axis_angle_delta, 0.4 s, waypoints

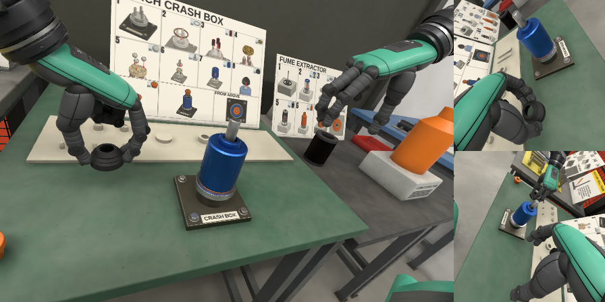R 355 -453 182, 0 0 -100, 51 86 0, 85, tips 15 -4 125, 24 97 126, 6 97 125, -10 41 66, -21 39 59. L 520 -133 71, 0 0 -100, 5 100 0, 34, tips 15 -21 124, 24 -70 125, 6 -71 125, -10 -41 58, -21 -41 53. Base. Head -42 14. Camera 253 -62 270, 56 -65 -51, -61 -74 27

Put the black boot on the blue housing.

right position: 0.0 0.0 0.0; thumb: 0.0 0.0 0.0; index: 0.0 -0.1 0.0; middle: 0.0 0.0 0.1; little: 0.0 0.0 0.0
left position: -0.7 -1.3 7.0; gripper: 2.0; thumb: 0.1 -1.6 -0.4; index: -0.1 0.9 -0.2; middle: 0.0 0.9 -0.3; ring: 0.0 -0.1 -0.2; little: 0.0 -0.1 -0.2
base: 0.0 0.0 0.0
